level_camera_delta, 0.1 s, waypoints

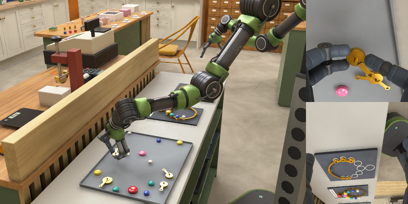R 390 615 2105, -8 97 -25, 95 0 -32, 126, tips 0 -75 146, 12 74 147, -12 74 147. L -151 742 1136, -3 100 -1, -71 -1 70, 19, tips 0 18 129, 12 -17 131, -12 -17 131. Base. Camera 1608, 0 41 91, 100 0 0

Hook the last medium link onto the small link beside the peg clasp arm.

R501500501500500500500 L507493525499518502486t500497499i500502499m500503499 B500500500
